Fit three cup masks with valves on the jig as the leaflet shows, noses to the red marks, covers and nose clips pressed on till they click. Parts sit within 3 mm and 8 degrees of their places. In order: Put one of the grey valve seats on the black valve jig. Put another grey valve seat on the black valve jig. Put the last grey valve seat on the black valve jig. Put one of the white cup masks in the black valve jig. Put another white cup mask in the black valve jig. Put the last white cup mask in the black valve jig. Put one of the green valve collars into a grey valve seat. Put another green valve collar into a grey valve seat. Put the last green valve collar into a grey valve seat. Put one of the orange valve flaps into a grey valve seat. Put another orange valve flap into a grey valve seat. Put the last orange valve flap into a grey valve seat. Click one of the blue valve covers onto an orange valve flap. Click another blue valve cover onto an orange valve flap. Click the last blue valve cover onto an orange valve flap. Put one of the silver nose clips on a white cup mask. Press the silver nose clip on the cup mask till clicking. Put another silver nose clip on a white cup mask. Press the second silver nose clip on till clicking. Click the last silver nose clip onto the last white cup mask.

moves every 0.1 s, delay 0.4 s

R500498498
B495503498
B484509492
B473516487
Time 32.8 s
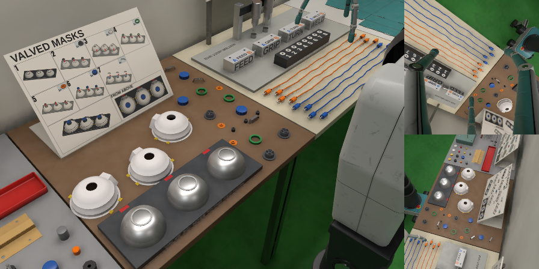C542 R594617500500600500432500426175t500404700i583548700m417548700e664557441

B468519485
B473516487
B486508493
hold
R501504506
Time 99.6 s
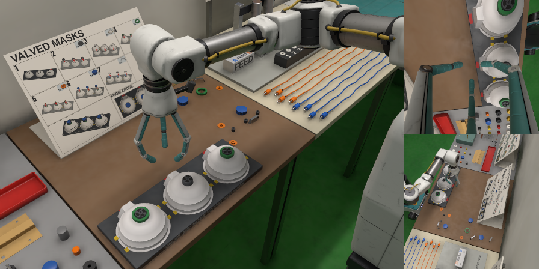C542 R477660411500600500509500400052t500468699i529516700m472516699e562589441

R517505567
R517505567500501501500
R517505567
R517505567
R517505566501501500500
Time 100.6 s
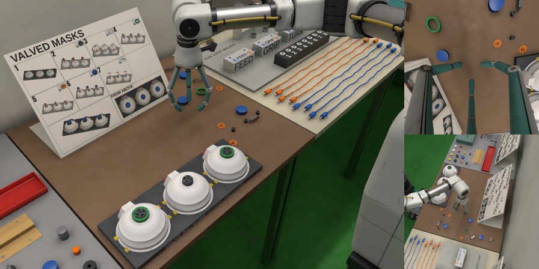C542 R491666470500600499507499400052t500468699i529516700m472516699e580585449

R512510546
R509511531
R504508515
R502503505
hold
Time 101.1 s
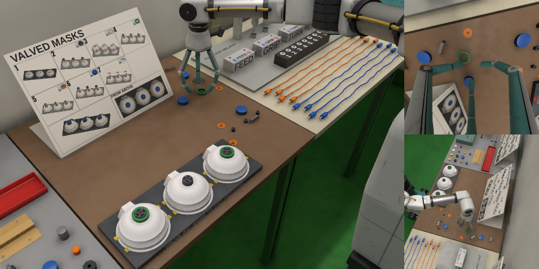C542 R497669498500600499506499400052t500468699i529516700m472516699e575584448

R501499499501501500500
hold
hold
R500505498t500505500i495497500m504498500
R501512498
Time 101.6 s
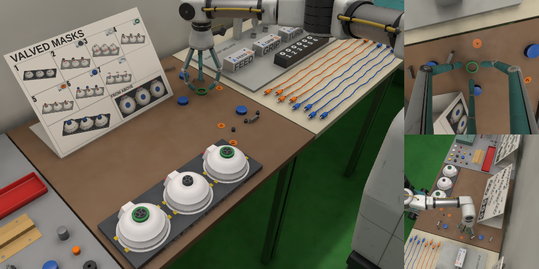C542 R499672504500600500506500400052t500468699i529516700m472516699e570585446

R500515498t500504500i495497500m504498500
R500513498t500504500i495497500m504498500
Rt500504500i495497500m504497500
R501502498t500504500i495497500m504497500
Rt500504500i495497500m504498500
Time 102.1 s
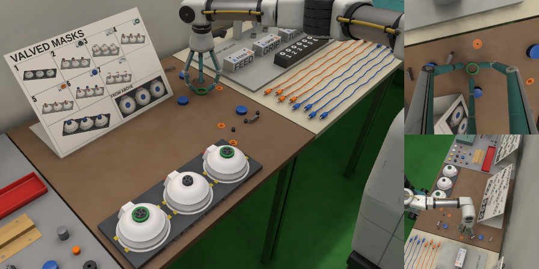C542 R499675504500600500505500400043t500472699i524514700m476514699e570586446

Rt500501500i497499499m502499499
Rt500505498i492496497m508496497
Rt500508498i488493496m512493496
hold
R500498498t500508498
R500494498
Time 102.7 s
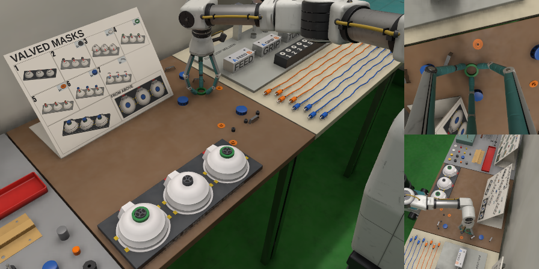C542 R499678504500600500505500400033t500477700i519511700m479512700e568587445

R500489496
R500482486t500507498
R499479473
R497480456e531494511
R496483443
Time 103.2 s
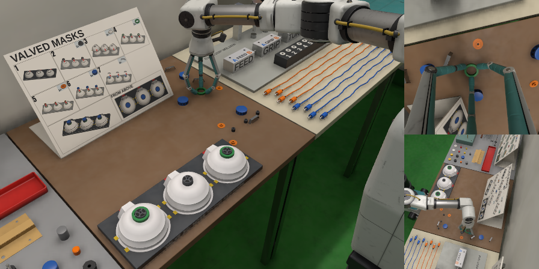C542 R499677504500600500505500400031t500478699i518510699m480512699e568587445

R495486433
R495487430
R495488429
R495488430
R495488430i489495497
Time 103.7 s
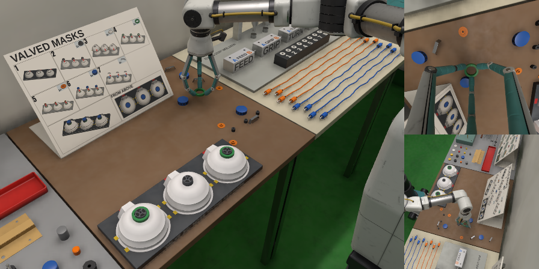C542 R498670490500600501505501400031t500478699i518510699m480512699e579585449

R495488430e501500500
R494488430
R494489430
R494489430
R494489430
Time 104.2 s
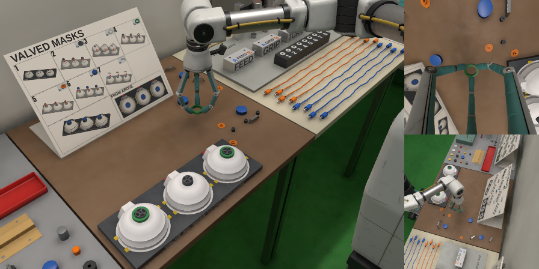C542 R496665460499600501505501400031t500478699i518510699m480512699e588586450

R494488430
R494488430
R495488430
R495489430e472502492
R495490432i489496497m512493497
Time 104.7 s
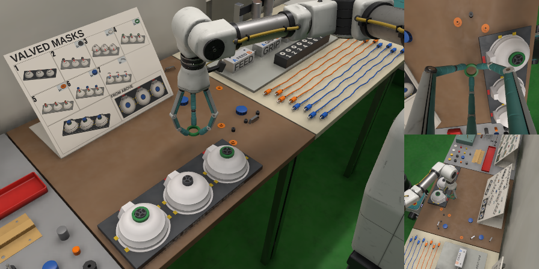C542 R494661431500600501505501400031t500478699i518510699m480512699e585587449

R495492437
R496498450
R497504464
R499505480
hold
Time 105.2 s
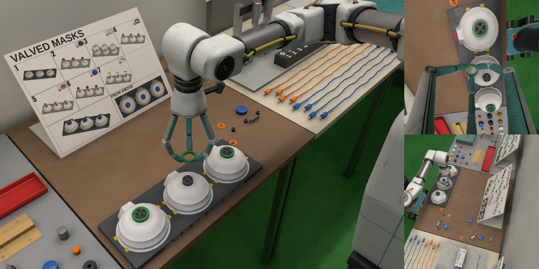C542 R492657402499600501505501400031t500478699i518510699m480512699e573588446

R500500497499500500500
hold
hold
hold
hold
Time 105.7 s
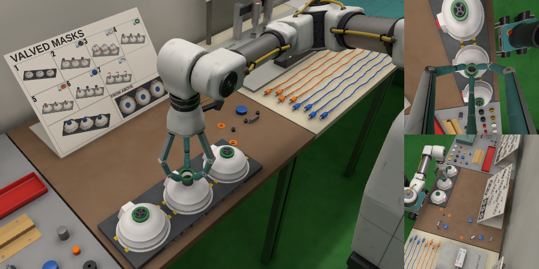C542 R491658390500600500505501400031t500478699i518511699m480512700e566591442

hold
R501501498
R501502498
R501504498
R501505499
R500506499
R500506499
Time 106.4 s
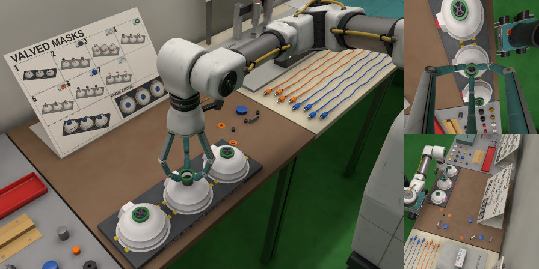C542 R491658390500600500505500400031t500478699i518511699m480512700e566591442

R500505499
R500505499
R500505499
R500505499
hold
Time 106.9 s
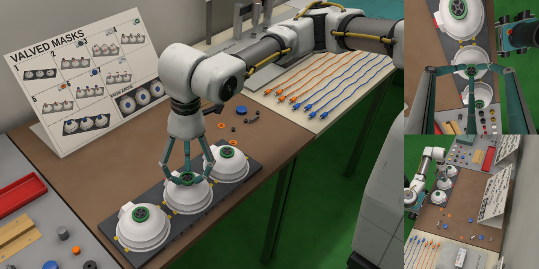C542 R491661390500600500505500400031t500478699i518511699m480512700e567592442

hold
hold
R500499498t500503499i495498499m506496498
Rt500499500i500500501m500500501
Ri501501500m499501500
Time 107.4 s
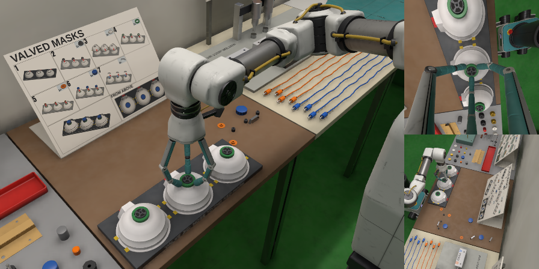C542 R491663390500600500505500400031t500478699i518510699m480512699e567594442

R500498499t500499500i501501500m499501500
R500495499t500498500i502501500m498501500
R500490499t500497500i502501500m498501500
R500483499t500493500i508505500m494504500
R501479501m495503500
R505483512t500496501
R509491526501499500500
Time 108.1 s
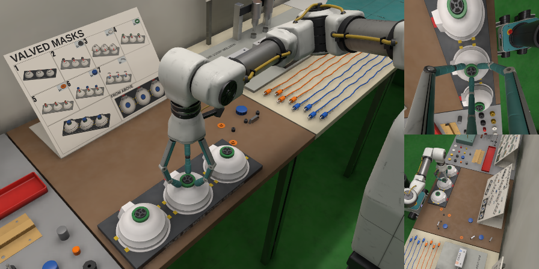C542 R491662390500600500505500400036t500476699i520511700m478513700e567593442

R515498543500495500500
R519501555500492500500t500499500
R522502562500490500500
R523502564501489500500
R522502563501489500500
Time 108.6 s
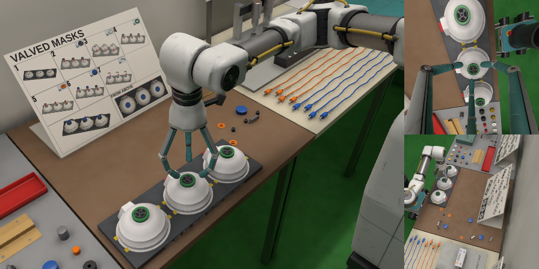C542 R493656394500600500506500400051t500468700i528516700m472516700e569590444

R522502563501489500500
R522502563500489500500
R522503563500489500500
R522504563501489500500e530488504
R521508562501489500500e526491502
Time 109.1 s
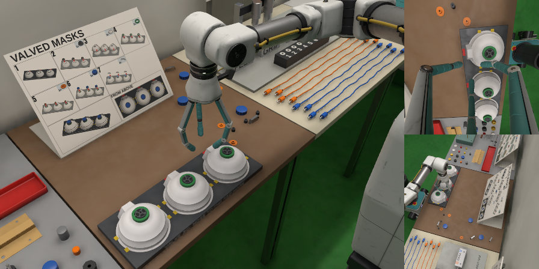C542 R501657420500600500519500402052t500467700i528516700m472516700e588586450

R519517555501489500500
R516526546500490500500
R511531529
R506529514501497500500
R502518503
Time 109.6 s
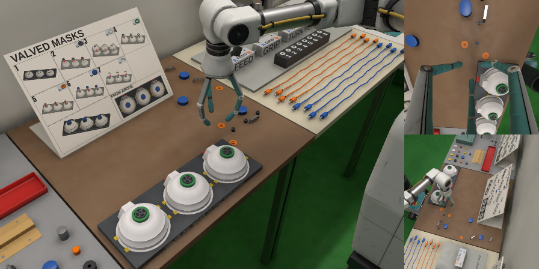C542 R510659447500600500535500406052t500467700i528516700m472516700e601582452

R500508499
hold
hold
hold
R500502498t500504500i497498500m503498500
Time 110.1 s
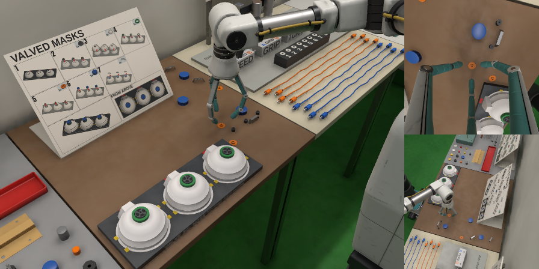C542 R514671460500600499543499410052t500467700i528516700m472516700e605585451

R500505498t500509500i492495500m508495500
R500509498t500513500i489494500m511494500
R500512499t500503499i497498499m504498499
R500513498t500507498i491495497m509495497
R501513498t500501500i500499500m501499500
R500509499t500505499i495497499m505497499
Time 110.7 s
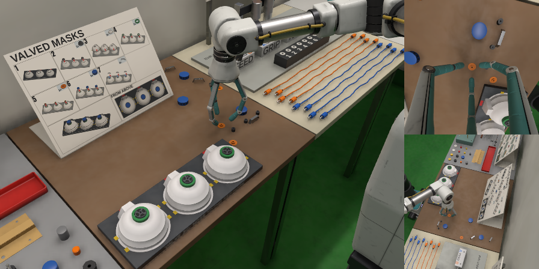C542 R514672460500600500543500410038t500474700i522513700m478513700e605586451

R500505499t500507498i492495498m508495498
Rt500499500i500500501m500500501
Rt500502500i498499500m502499500
Rt500497502i505503502m495503502
Rm495503502
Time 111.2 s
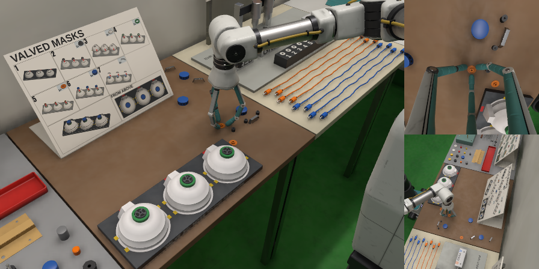C542 R514678460500600500543500410021t500483698i514508698m486508698e604588451

Rt500497502
Ri503502501m496502501
Rt500498501m496502501
Rt500503500i498499500m502499500
Rt500505500i496498500m504498500
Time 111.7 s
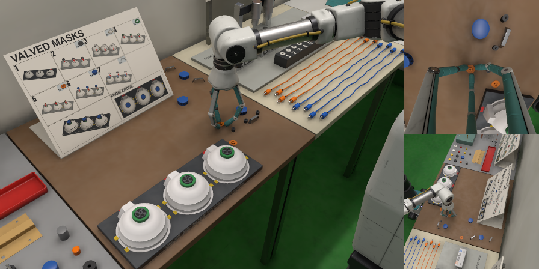C542 R514678460500600500543500410020t500483699i514508699m487508699e604588450

Rt500506500
Rt500505500i496498500m504498500
Rt500505500i496498500m504498500
Rt500505500i496498500m504498500
R500500498t500502500i499500500m501500500
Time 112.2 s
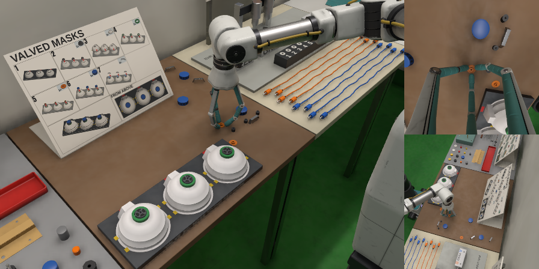C542 R514678460500600500543500410016t500487700i513507699m487507699e604588450

R500496498t500505498i495497498m506497498
R500490497t500509496i489494495m511494495
R498478494t500512495i485491493m515491493
R494469487i485491494
R486468472t500511496
R478473457e481494502
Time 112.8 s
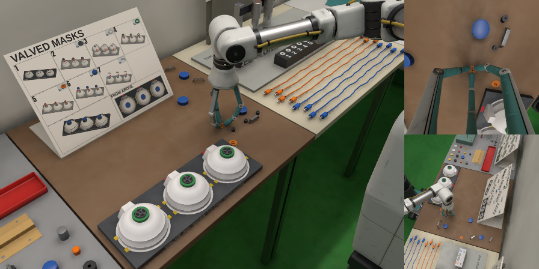C542 R514678460500600500543500410011t500491700i511507700m489507700e604588450

R472480446e473497501
R469485442
R470489440
R469490440
R469490440
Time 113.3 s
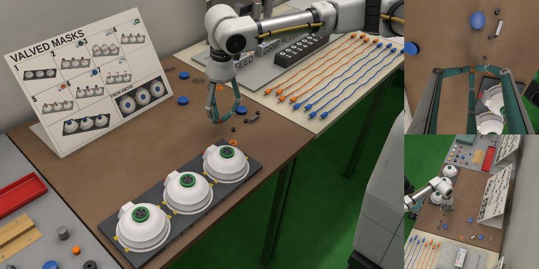C542 R510668452500600500543500410010t500491699i511507700m489506700e602585451

R469490440
R469490440
R469491440
R470491440
R470491440
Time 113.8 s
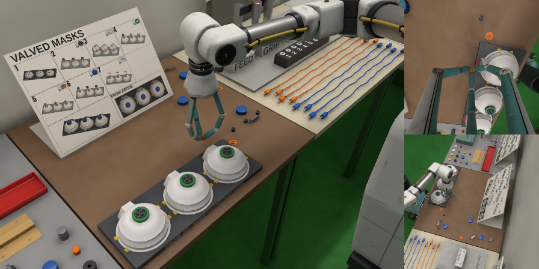C542 R498663428500600500543500410010t500491699i511507700m489506700e586587450

R470490440e453500480
R469490440
R469490440
R469491441
R471492443
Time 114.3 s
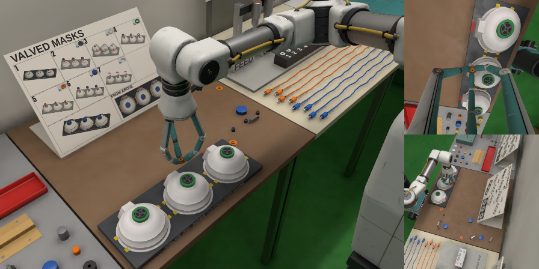C542 R485659403500600500543500410010t500491699i511507700m489506700e567589443

R473495447
R479500459
R486505472
R493505485
hold
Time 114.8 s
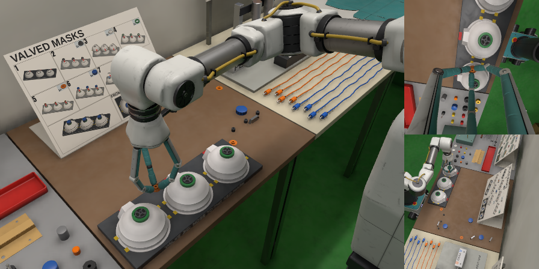C542 R472655378500600500543500410010t500491699i511507700m489506700e546589431

hold
hold
R500500499499500500500
R500501500498500500500
R499502501496500500500
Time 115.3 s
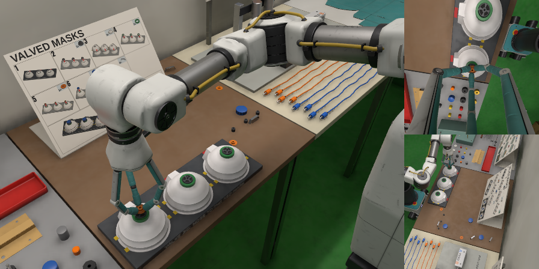C542 R466657366500600500543500410010t500491699i511507700m489506700e537590424

R499503501
R500505500
R500507499
R500507498
hold
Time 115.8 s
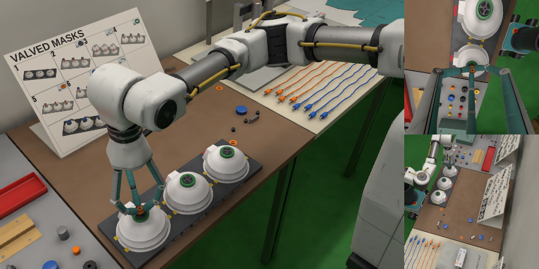C542 R466657366500600497543498410010t500491699i511507700m489506700e538591424

R500502499
R500500499
hold
hold
hold
